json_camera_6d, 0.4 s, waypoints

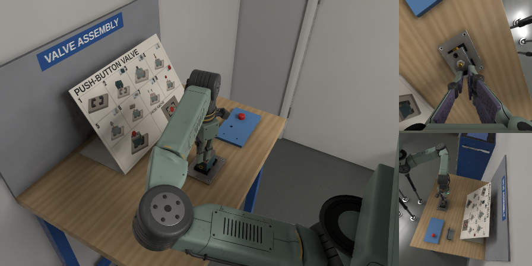R 6 64 955, -3 74 67, 53 58 -62, 9. Base. Camera 1628, 3 -74 -67
{"arm": {"position": [0.006, 0.064, 0.955], "rotation": [0.849, -0.335, 0.409, 0.528, 0.577, -0.623], "gripper": 0.009}, "base": [0.000, 0.000, 0.000]}

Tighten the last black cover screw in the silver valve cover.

{"arm": {"position": [0.005, 0.061, 0.958], "rotation": [0.995, 0.084, -0.055, -0.097, 0.661, -0.744], "gripper": 0.000}, "base": [0.000, 0.000, 0.000]}
